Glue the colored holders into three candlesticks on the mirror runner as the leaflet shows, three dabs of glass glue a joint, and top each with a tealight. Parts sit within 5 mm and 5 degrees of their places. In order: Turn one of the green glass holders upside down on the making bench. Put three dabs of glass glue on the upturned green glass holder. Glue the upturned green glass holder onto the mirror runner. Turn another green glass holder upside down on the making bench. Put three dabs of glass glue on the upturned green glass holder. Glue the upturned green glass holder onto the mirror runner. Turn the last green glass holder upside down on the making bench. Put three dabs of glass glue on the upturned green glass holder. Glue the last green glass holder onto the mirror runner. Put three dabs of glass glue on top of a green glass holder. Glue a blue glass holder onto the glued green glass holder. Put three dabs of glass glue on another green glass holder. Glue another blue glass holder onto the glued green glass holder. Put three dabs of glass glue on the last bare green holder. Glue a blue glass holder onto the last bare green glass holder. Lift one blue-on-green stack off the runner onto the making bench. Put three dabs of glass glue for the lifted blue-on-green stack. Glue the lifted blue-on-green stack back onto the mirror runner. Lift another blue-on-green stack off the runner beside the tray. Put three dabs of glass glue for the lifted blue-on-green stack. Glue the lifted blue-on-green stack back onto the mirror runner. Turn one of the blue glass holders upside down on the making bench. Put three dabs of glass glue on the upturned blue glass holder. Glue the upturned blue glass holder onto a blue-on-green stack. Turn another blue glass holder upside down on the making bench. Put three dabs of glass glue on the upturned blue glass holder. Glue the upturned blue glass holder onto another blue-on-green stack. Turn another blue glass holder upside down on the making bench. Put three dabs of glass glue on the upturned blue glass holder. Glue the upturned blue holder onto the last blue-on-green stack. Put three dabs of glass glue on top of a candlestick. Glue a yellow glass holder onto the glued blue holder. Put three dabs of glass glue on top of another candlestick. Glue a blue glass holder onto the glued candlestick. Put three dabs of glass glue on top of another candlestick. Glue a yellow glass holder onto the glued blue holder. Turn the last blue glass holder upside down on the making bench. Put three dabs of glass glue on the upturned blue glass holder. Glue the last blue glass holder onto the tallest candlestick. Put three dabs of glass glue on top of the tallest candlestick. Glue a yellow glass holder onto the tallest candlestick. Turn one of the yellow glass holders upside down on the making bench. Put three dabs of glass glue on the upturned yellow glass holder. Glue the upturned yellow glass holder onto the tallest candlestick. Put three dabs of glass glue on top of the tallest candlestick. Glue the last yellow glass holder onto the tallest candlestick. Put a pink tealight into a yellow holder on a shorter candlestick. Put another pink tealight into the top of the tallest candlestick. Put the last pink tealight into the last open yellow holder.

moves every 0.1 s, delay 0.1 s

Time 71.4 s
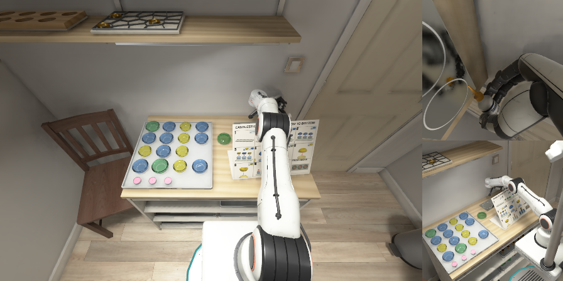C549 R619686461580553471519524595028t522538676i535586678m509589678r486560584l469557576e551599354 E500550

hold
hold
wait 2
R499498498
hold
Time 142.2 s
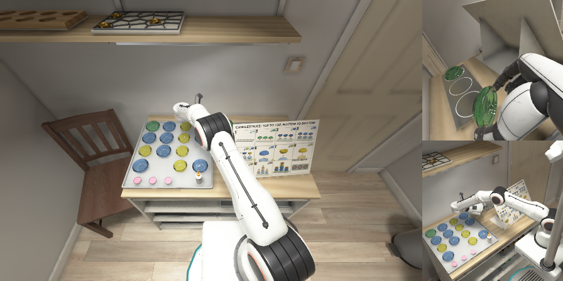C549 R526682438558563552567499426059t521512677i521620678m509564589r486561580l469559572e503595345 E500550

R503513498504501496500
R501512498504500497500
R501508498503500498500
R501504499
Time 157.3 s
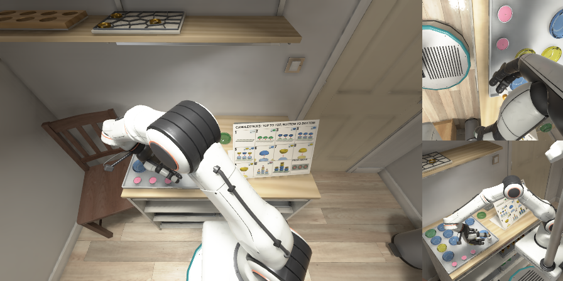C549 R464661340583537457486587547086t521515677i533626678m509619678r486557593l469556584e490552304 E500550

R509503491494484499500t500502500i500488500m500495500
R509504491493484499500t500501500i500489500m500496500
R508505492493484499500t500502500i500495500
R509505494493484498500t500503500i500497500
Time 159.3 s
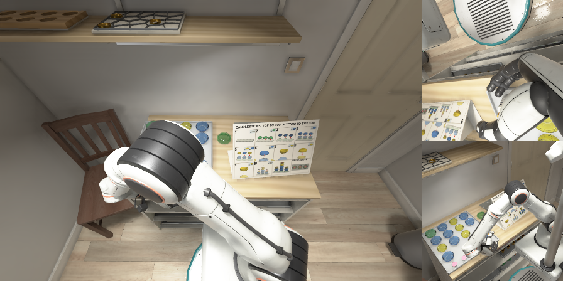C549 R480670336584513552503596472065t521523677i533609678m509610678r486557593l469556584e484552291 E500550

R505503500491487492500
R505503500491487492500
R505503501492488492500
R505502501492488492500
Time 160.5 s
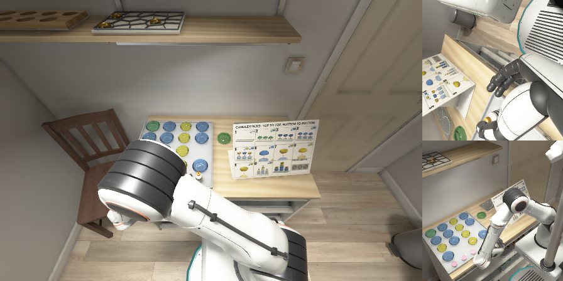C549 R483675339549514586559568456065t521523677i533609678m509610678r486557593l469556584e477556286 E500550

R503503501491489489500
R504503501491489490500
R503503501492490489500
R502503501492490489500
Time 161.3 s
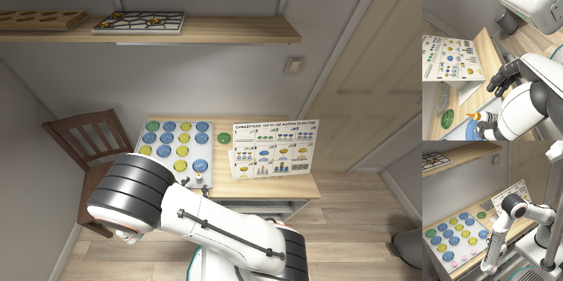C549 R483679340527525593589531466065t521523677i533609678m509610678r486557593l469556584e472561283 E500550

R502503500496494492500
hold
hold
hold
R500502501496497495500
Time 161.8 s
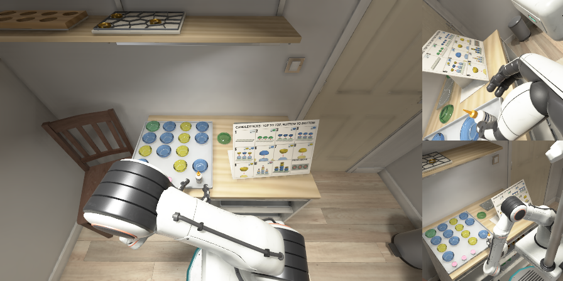C549 R483680340523528593594520471065t521523677i533609678m509610678r486557593l469556584e470563282 E500550

R499504502493493490500
R500503502493493490500
R501502500494494492500
R501502500496495494500
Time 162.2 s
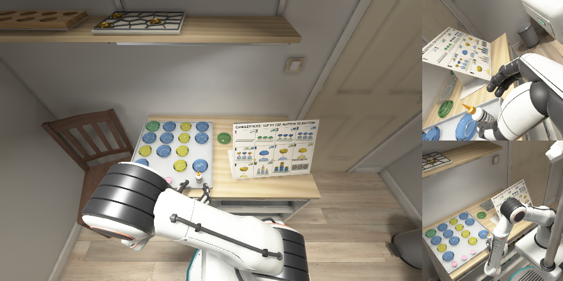C549 R483682341519533592597507477065t521523677i533609678m509610678r486557593l469556584e469565282 E500550

R501502500498497496500
R501500500499499498500
hold
hold
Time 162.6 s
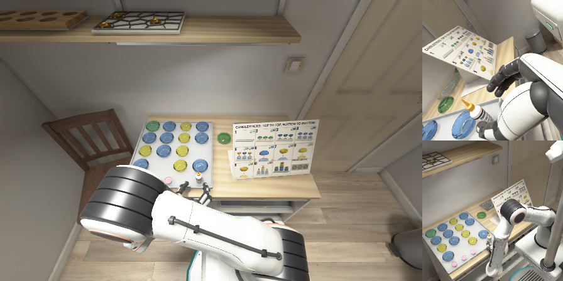C549 R483683341517536592598500482065t521523677i533609678m509610678r486557593l469556584e468566281 E500550

R501500500
hold
hold
R501500501
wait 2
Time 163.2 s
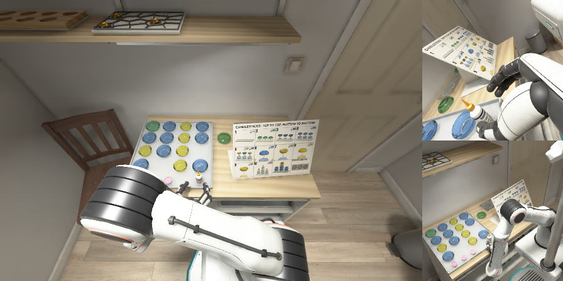C549 R483683341517536592598500482065t521523677i533609678m509610678r486557593l469556584e468566281 E500550

hold
R502501501
R503503504
R503505508
R503507511
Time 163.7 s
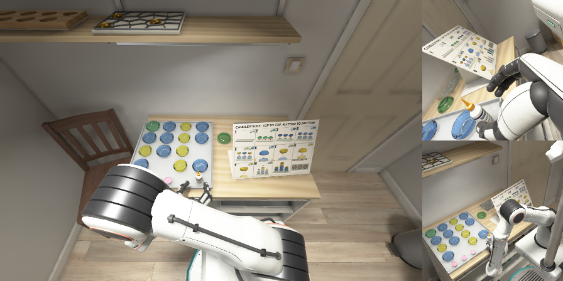C549 R483684342517536592598500482065t521523677i533609678m509610678r486557593l469556584e468566282 E500550

R505508513500499500500
R506508514
R505508513
R504507512
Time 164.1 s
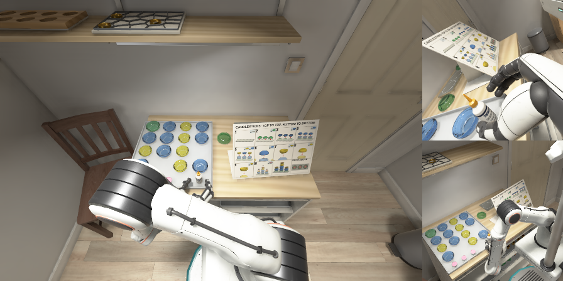C549 R485688348517536592598500482065t521523677i533609678m509610678r486557593l469556584e467569286 E500550

R503505511
R503504510
R502504508
R502503507
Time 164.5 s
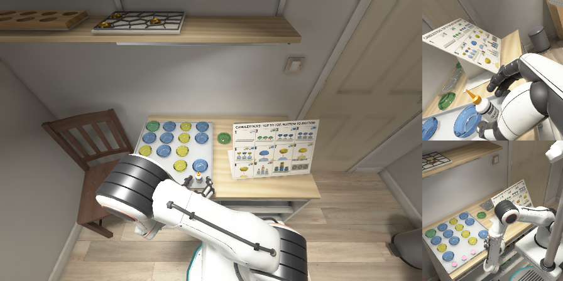C549 R486690353516536592598500483065t521523677i533609678m509610678r486557593l469556584e466572290 E500550

R502502505
R501501503
hold
R501500500
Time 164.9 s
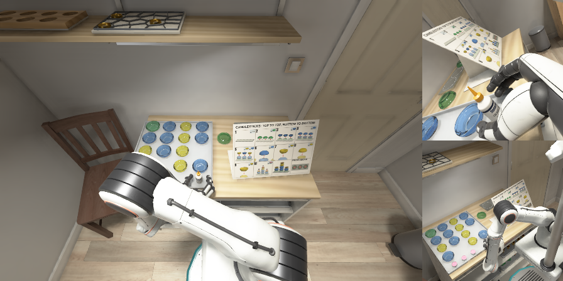C549 R486691355516536592598500483065t521523677i533609678m509610678r486557593l469556584e466573292 E500550

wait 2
Rt500503500i500497500m500497500
Rt500505500i500495500m500495500
Rt500505500m500495500
Rt500504500i500495500m500495500
Rt500504500i500495500m500495500
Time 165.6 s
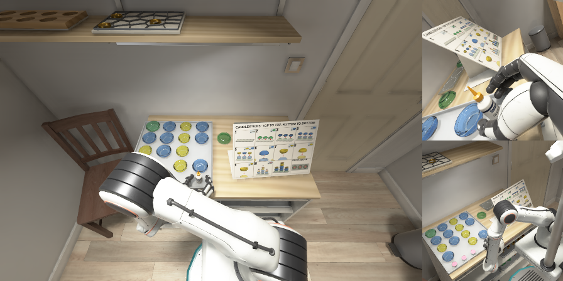C549 R486691355516536592598500483056t521528677i533605678m509605678r486557593l469556584e466573292 E500550

Rt500504500i500495500m500495500
Rt500504500i500495500m500495500
Rt500504500i500496500m500495500
Rt500505500i500495500m500495500
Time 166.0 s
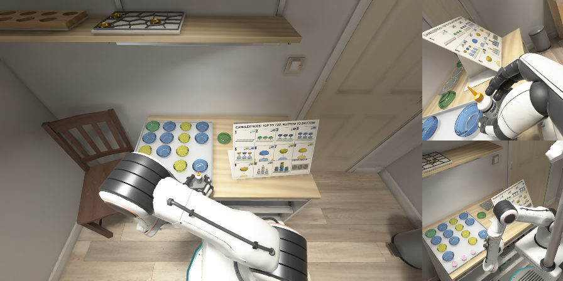C549 R486691355516536592598500483044t522532677i533598678m509598678r486557593l469556584e466573292 E500550

Rt500505500i500495500m500495500
Rt500505500i500495500m500495500
Rt500505500i500495500m500495500
Rt500505500i500495500m500495500
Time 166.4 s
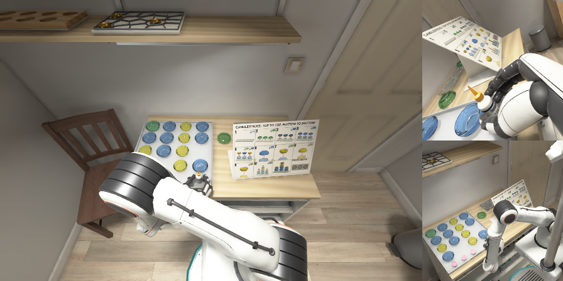C549 R486691355516536592598500483032t522538677i533592678m509592678r486557593l469556584e466573292 E500550

Rt500501500i500495500m500495500
Rt500502500i500499500m500499500
Rt500507498i500499499m500499499r500500498l501500499
Rt500508498r500500496l501501496
Rt500508498i500497499m500497499r500500496
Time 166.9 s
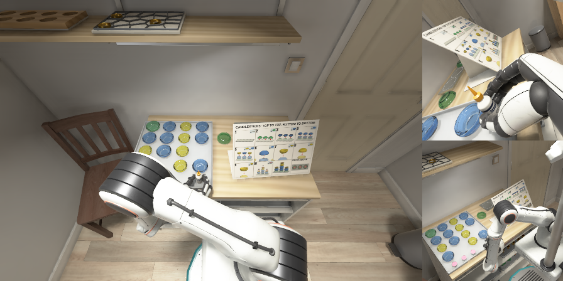C549 R486691355516536592598500483029t522539677i534589678m509590678r486557593l469556584e466573292 E500550

Rm500495499r500500496l501501496
R501499500r500500496l500501497
R501496500r500501496l500500497
R501491499
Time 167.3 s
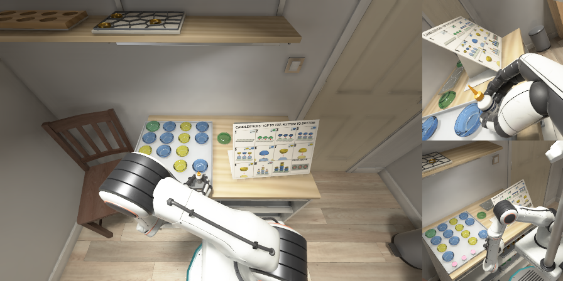C549 R486691355516536592598500483028t522540677i534589678m509590679r486557587l470557579e466573292 E500550

R501485498r500502498l500500498
R501480498
R501476498500501501500
R501475499500503502500
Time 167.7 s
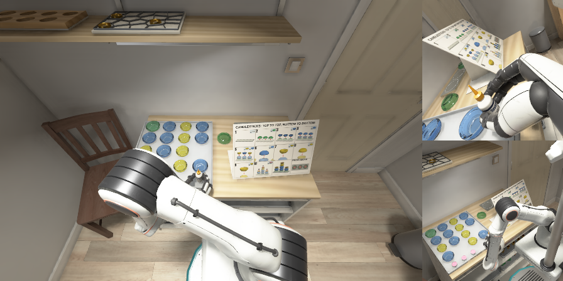C549 R486686354516536592599500483028t522540677i534589678m509590679r486559584l469557576e469568291 E500550

R501479501501506504500
R502485502502508505500
R503491502503511507500
R503495503503513510500
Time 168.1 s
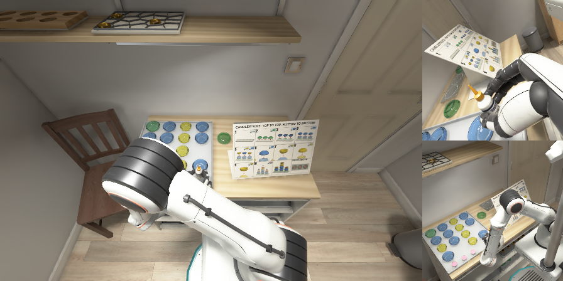C549 R486677354521537591597505476028t522540677i534589678m509590679r486559584l469558576e475560291 E500550

R503498505502513510500
R503498506502514510500
R502498506503514510500
R500498506503513510500
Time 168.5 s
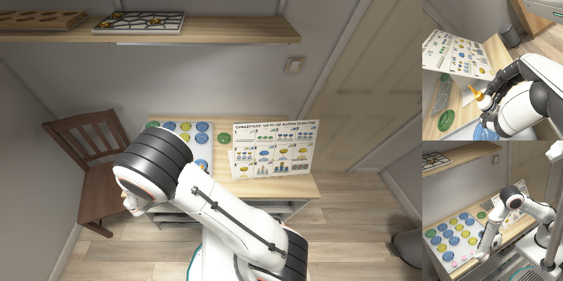C549 R488676356534537586588520457028t522540677i534589678m509590679r486559584l469558576e479557295 E500550

R500497506503513510500
R500497506504514511500
R500497507504513510500
R499496508504513510500
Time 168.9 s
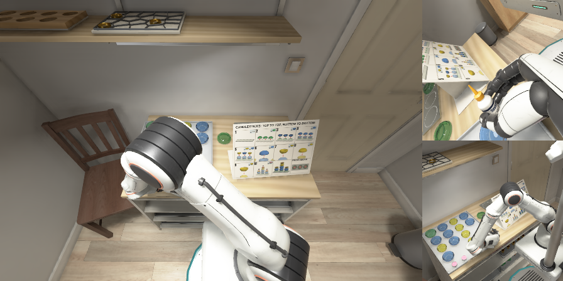C549 R488675358546539580573536441028t522540677i534589678m509590679r486559584l469558576e483556299 E500550

R499496509505513510500
R499497510506513509500t501507499m500495498r499500499
R500497511506513509500
R499497511506513509500
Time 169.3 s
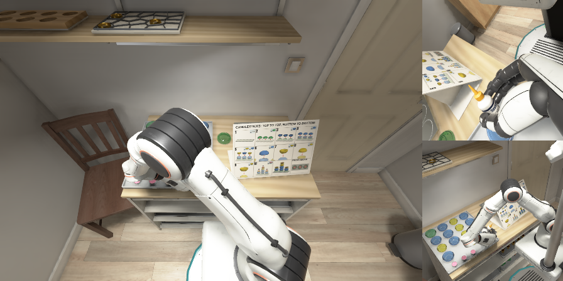C549 R488674362556540573554550432028t522540677i534589678m509590679r486559584l469558576e486555303 E500550

R500497513507513508500
R501497513508513507500
R500496513508513507500
R500496513508513507500
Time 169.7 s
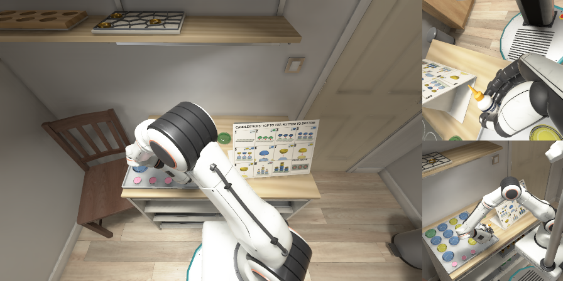C549 R488673367565540565532562429028t522540677i534589678m509590678r485559584l469558576e489555307 E500550

R501497514509513507500
R502497515509513506500
R502497515509513505500
R503497515510513505500
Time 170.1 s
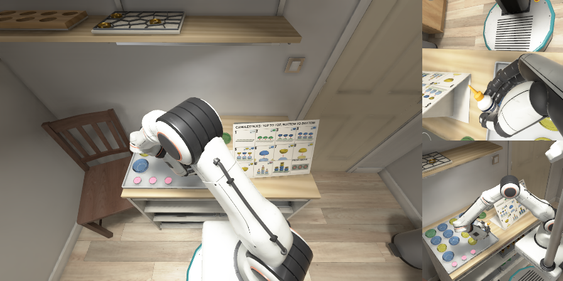C549 R489671373574538555512574433028t522540677i534589678m509590678r485559584l469558576e492556311 E500550

R505496517510513505500
R505496517510512505500
R506498517510512504500
R507499516511513503500
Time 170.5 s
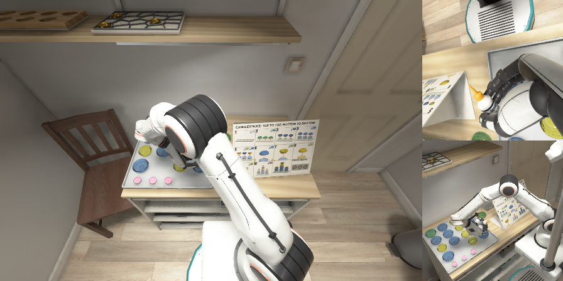C549 R490670380582536545493583444028t522540677i534589678m509590678r485559584l469558576e494557315 E500550

R508499517511513503500
R508499517510512503500
R508499515509510503500
R507499512508509502500
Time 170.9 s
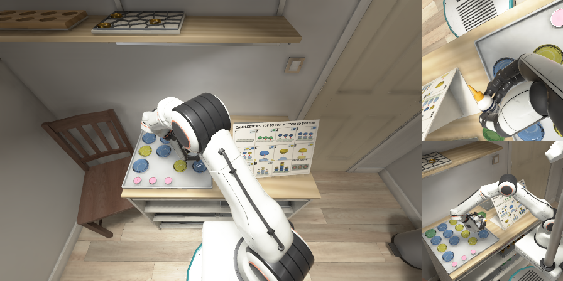C549 R494670387588534533480590461028t522540677i534589678m509590678r485559584l469558576e496559319 E500550

R504499507506506501500
R502499504504503501500
R501499501
hold
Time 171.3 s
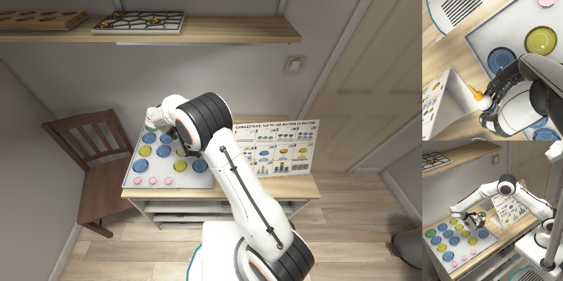C549 R495670391591533526475592471028t522540677i534589678m509590678r485559584l469558576e497560321 E500550

hold
hold
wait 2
R501498498
hold
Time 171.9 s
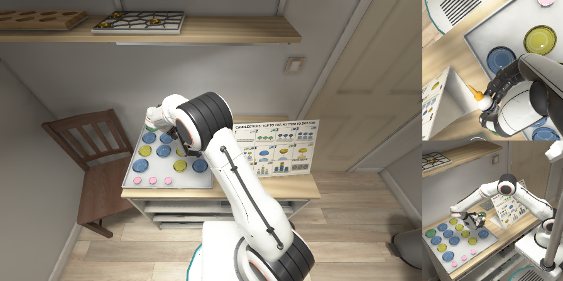C549 R495670391590533527474592471028t522540677i534589678m509590678r485559584l469558576e497560321 E500550

hold
hold
R503500501501502500500
R505500504503504500500
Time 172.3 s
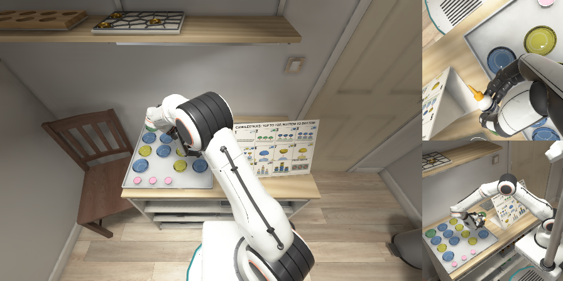C549 R495670391590533527474592471028t522540677i534589678m509590678r485559584l469558576e497559321 E500550

R508501509506507501500
R509501513508509502500
R512502516509511502500
R513502518511512501500
